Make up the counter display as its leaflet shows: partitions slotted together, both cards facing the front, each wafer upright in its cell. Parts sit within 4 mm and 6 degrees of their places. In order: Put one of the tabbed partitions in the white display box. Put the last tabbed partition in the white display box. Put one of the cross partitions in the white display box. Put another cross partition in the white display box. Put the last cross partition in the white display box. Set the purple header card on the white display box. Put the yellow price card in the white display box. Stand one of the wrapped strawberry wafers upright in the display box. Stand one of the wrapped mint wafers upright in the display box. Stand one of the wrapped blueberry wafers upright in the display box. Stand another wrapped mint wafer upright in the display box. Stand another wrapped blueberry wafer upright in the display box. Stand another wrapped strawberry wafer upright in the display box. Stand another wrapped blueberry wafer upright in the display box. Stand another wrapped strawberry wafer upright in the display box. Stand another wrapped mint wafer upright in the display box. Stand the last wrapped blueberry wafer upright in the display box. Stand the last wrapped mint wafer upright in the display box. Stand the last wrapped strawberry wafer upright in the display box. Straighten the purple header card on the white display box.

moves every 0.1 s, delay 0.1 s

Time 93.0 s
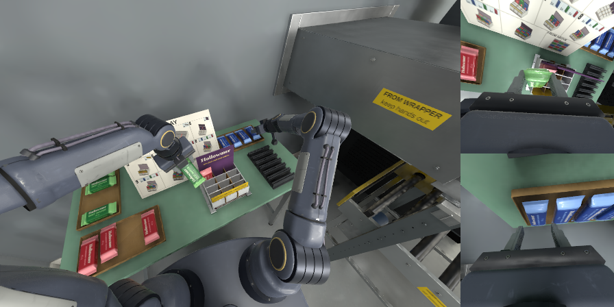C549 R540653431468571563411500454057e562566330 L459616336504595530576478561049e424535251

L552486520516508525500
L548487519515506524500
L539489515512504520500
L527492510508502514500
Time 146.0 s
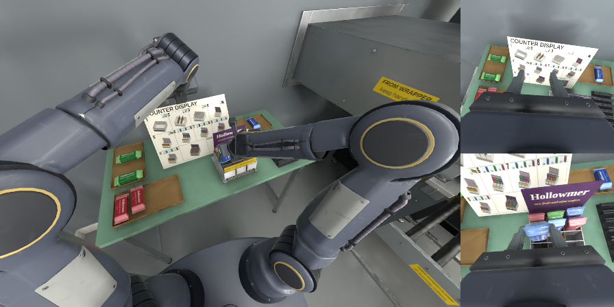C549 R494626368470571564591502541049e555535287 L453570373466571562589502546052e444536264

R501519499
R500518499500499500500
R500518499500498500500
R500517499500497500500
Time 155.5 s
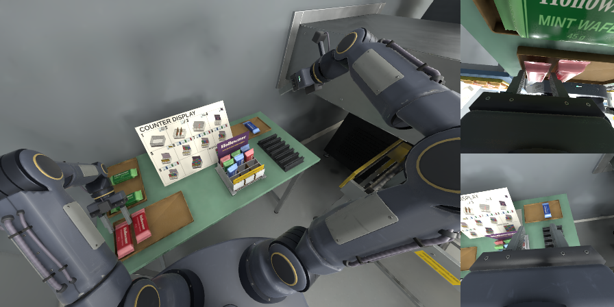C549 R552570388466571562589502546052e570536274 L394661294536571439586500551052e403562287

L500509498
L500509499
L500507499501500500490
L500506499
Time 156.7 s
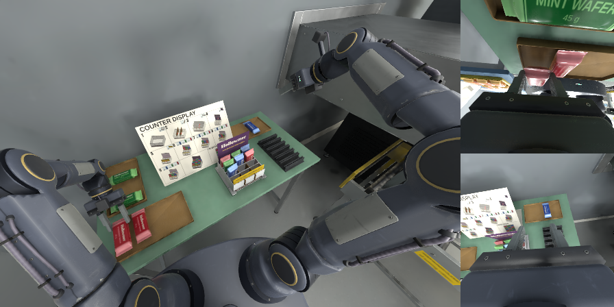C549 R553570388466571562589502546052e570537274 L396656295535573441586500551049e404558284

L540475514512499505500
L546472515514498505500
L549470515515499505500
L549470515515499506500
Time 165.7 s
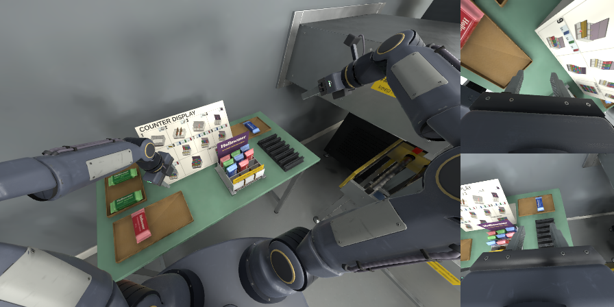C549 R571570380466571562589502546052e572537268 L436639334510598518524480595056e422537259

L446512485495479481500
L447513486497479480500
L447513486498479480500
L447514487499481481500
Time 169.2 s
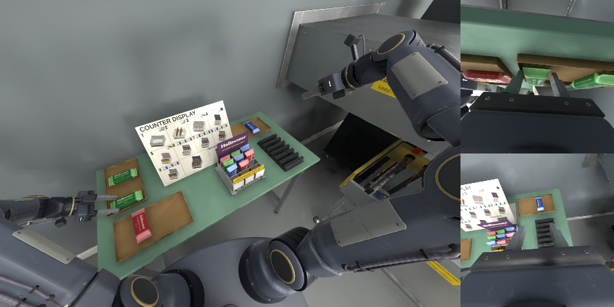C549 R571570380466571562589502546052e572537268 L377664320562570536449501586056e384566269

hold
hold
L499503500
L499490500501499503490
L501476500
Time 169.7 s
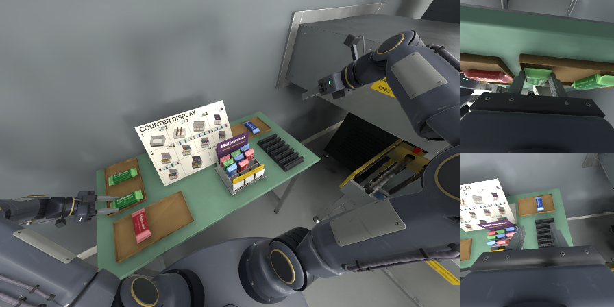C549 R571570381466571562589502546052e572537268 L377664320562570536449501586049e384566269

L510473502501501502500
L519481504500502503500
L532483508500504506500
L544480511501505509500
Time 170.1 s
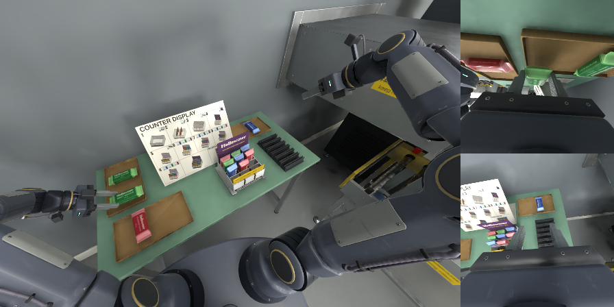C549 R571569380466571562589502546052e572537268 L382655321558573535450498587049e390558265

L551477513502506511500
L552476513502506511500
L553476514501507511500
L553476514501508512500
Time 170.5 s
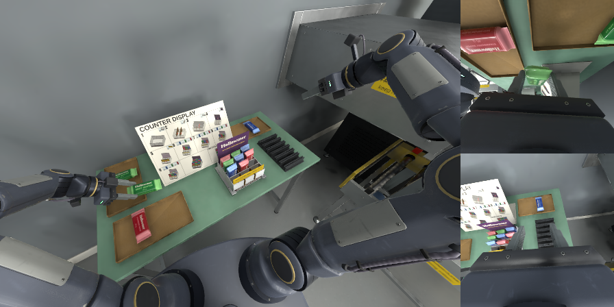C549 R571570380466571562589502546052e572537268 L405645328549581532459488591049e403546259

L552476514502508512500
L553475515502509513500
L551476514502509513500
L550477514502509513500
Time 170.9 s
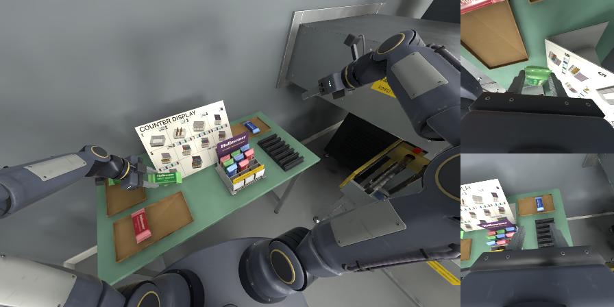C549 R571570380466571562589502546052e572537268 L428635334536589529475480595049e414539253

L551476515503510513500
L553475515503512514500
L551475514502512515500
L550475515502512515500
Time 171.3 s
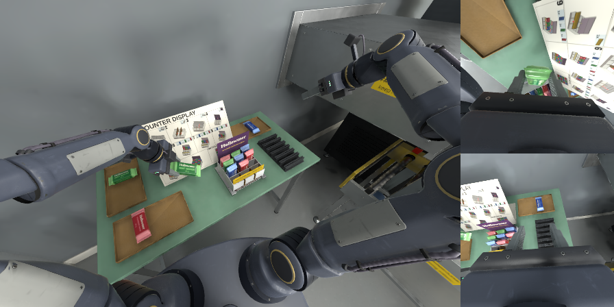C549 R571570380466571562589502546052e572537268 L450624341520594527496473596049e423536255

L551475516502514516500
L550476515502515517500
L551476516502516518500
L551476516503518520500
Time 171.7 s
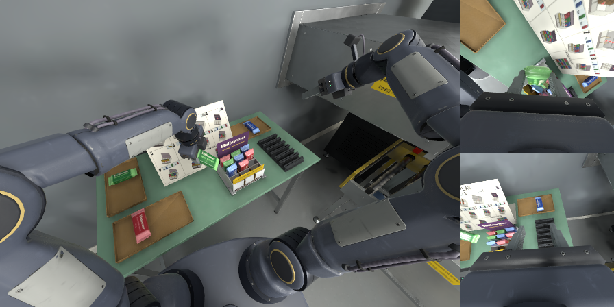C549 R571570380466571562589502546052e572537268 L473613348502596528524473593049e436536263

L550479516503519521500
L552481516503521522500
L552486517504522524500
L554491517505523525500
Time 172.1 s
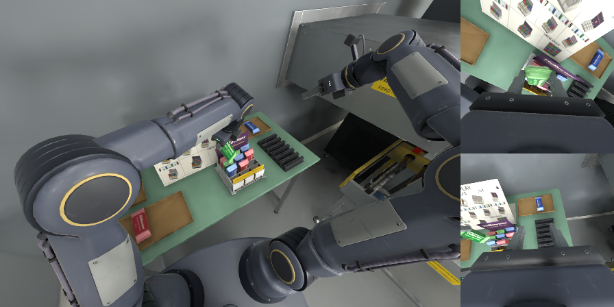C549 R571570380466571562589502546052e572537268 L493605355482593533554481582049e457540273

L554499516506520523500
L553505514508518521500
L545509511508513516500
L536509508506509511500
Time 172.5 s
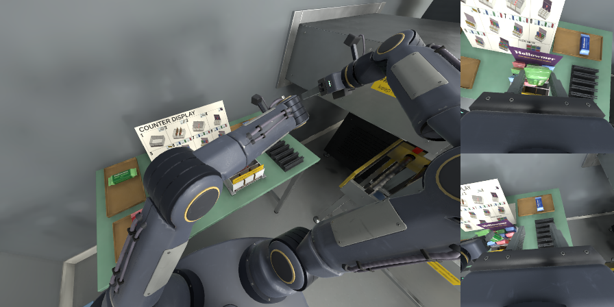C549 R571570380466571562589502546052e571537268 L517605362463579549580500560049e482553279

L523507506504506506500
L512504503503503503500
L504501500
hold
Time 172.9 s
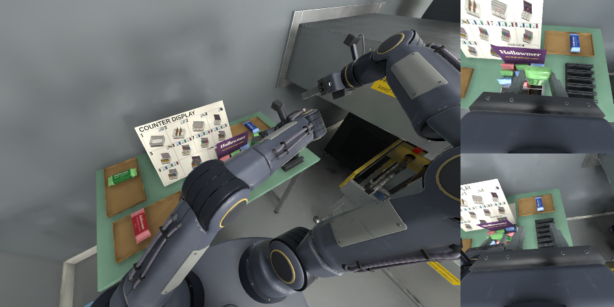C549 R570570380466571562589502546052e571537268 L529608365459571558585507552049e493562280

hold
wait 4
L498499498
hold
hold
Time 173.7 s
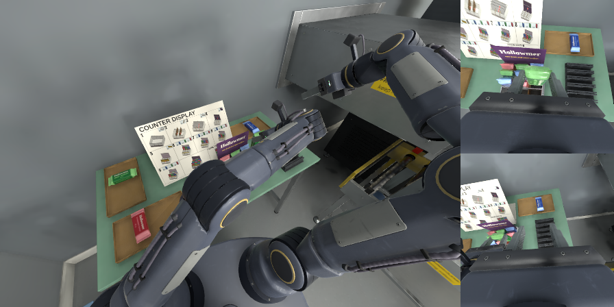C549 R571570380466571562589502546052e571537268 L529608365459571558585506552049e493562280

L499499499
hold
L499499498
L501500495
L503500492499500500500
hold
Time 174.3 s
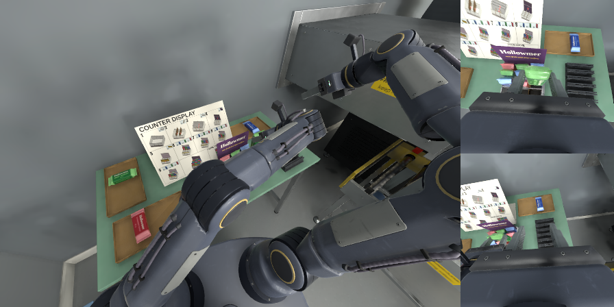C549 R571570380466571562589502546052e572537268 L529608365459571558585506552049e493561280

hold
hold
hold
hold
L499509500
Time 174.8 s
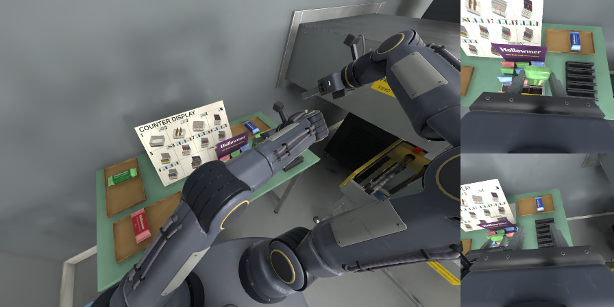C549 R571570380466571562589502546052e571537268 L530608364459571557585507552049e494561280

L498520501500500501500
L497526503
L497527503
L497526502
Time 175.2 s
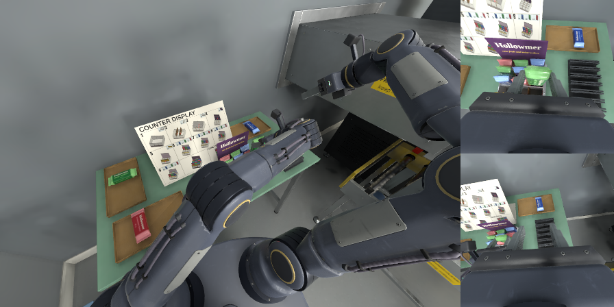C549 R571570380466571562589502546052e571537268 L529617365459571557585508552049e494563281

L497524501
L498521500
L498520499
L499519499
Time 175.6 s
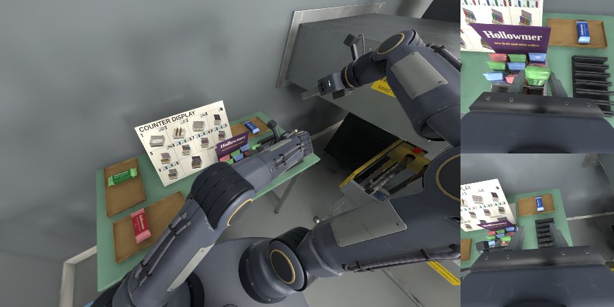C549 R571570380466571562589502546052e572537268 L529627366459571557585508552049e496566282

L499520498501500499500
L498520498501498498500
L498518498501497498500
L498516498501497498500e502506505
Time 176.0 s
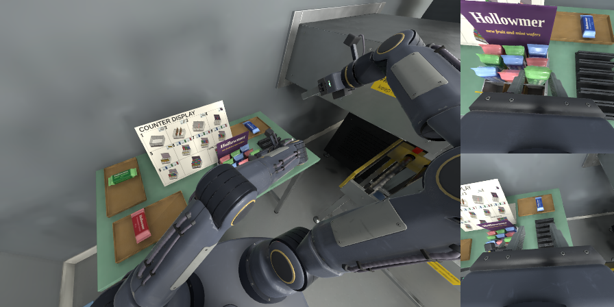C549 R571570380466571562589502546052e571537268 L528637366459571557584506554049e497568283

L498513498501498498500
L499507498501499499500
hold
hold
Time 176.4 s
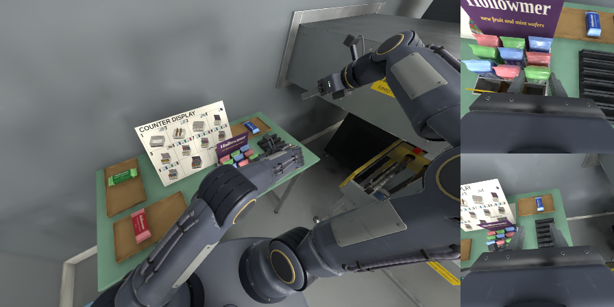C549 R571570380466571562589502546052e572537268 L528643366459571557583504556049e498570284

hold
L499499499
L499500499
L499501499
L499502499
L499502499
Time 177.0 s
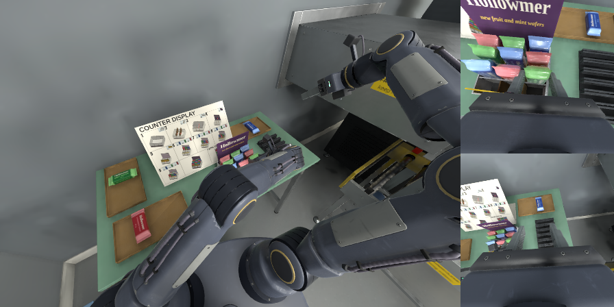C549 R571570380466571562589502546052e571537268 L528643366459571557583504556049e498570284

L499501498
L499501498
L500501499
L500502499
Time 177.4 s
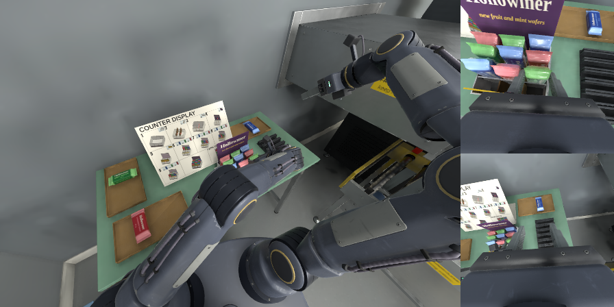C549 R571570380466571562589502546052e571537268 L528644366459571557583503556049e498570284

L499499499
hold
hold
hold
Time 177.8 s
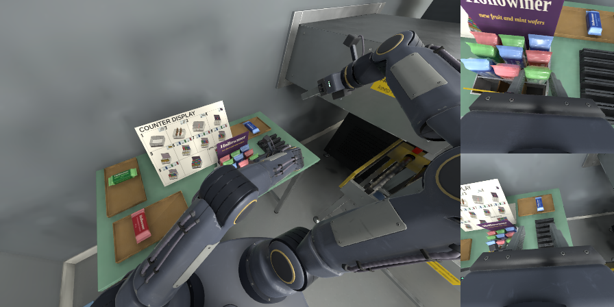C549 R571570380466571562589502546052e571537268 L528644366459571557583504556049e498570284

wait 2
L499499499500500500510
L499499499500500500503
R499500499499502502505
R498503501497507506500 L500498498
R496506504494514511500 L500494498
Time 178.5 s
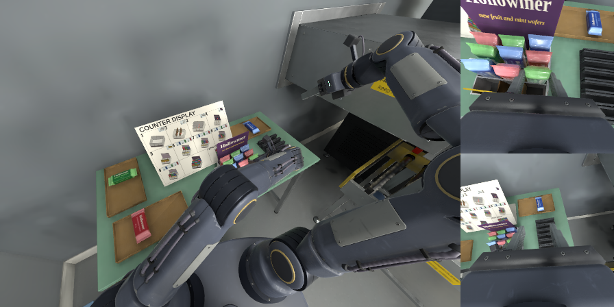C549 R571570381466571562590505544052e571537268 L528644366459571557583504556056e498570284

R495510508491521515500 L499486499
R495513510490526517500 L499479499
R494516512490529517500 L499477499
R494518513490530517500 L500477498
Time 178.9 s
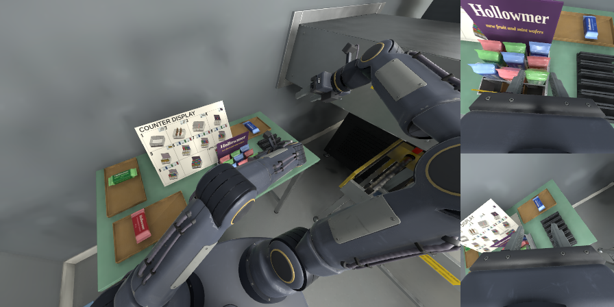C549 R569576385471572563595530509057e570537270 L528637366459571557583504556052e497568283

R493520515491531517500 L499477499
R492523517493531517500 L495482497500500499504
R491525519494531517500 L487490494499500498500
R490528521495532518500 L477496490498500497500
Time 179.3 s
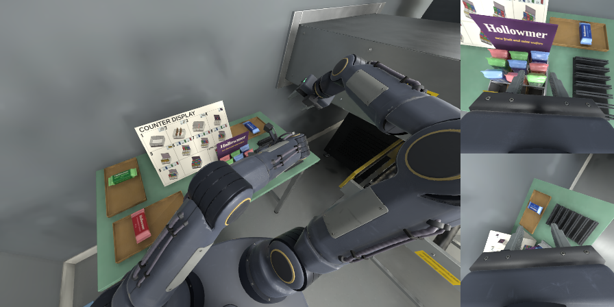C549 R566586393482574565577552462057e568536276 L526629365460572557583503556052e495564282

R488531524496532519500 L466499486498500495500
R486535527496531520500 L457500483497500492500
R485538529497529521500 L452501481496499491500
R485540531498528522500 L449502480495499490500
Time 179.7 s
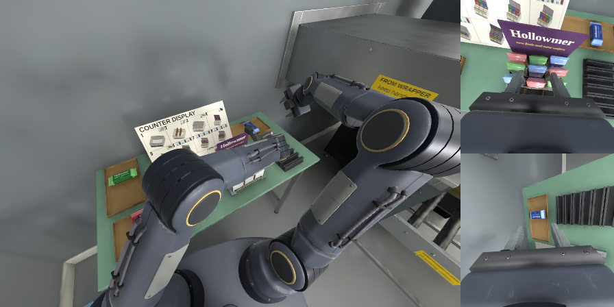C549 R562599403491575566540563433057e561537288 L513629360465577554583498556056e482552278

R484543533497528524500 L446502480494498489500
R482545534496526526500 L442503480494497488500
R482545535496524527500 L443504481494497488500
R482544534496523528500 L444503481493497488500
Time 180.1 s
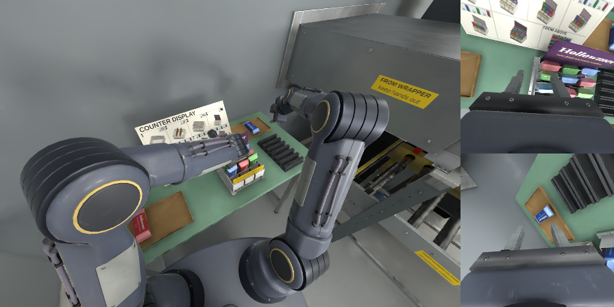C549 R554621420490576565479562424057e552544308 L487631351480586546580488559056e460540272

R481544534495521529500 L444503482493496487500
R481542533494519530500 L444504484493494486500
R481542533492518531500 L442505485492493486500
R483537530492516529500 L441505487491492486500
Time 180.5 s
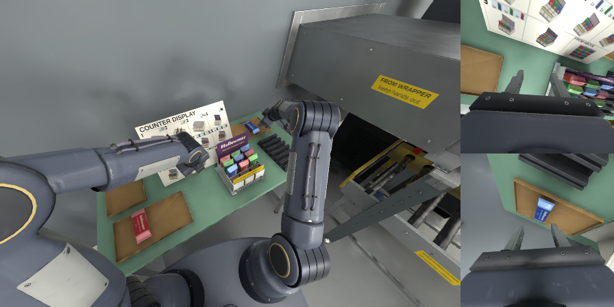C549 R546641435477575562433534434057e551559327 L462633344495593535572478566056e437536264

R486528523493512524500 L443505489491491486500
R490519516494508519500 L442505490490490485500
R493509509497505511500 L443506493490489484500
R497504504499503506500 L441507496489486483500
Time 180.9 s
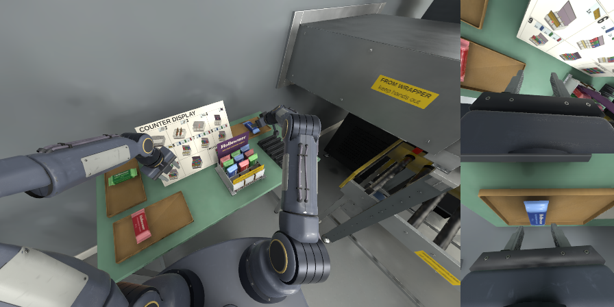C549 R540653445463572559417503444057e552576339 L436635340513597522556474579056e421538259

R498500501 L443508499488484484500
L442509503488482483500
L444511507488480483500
L444512509488478483500
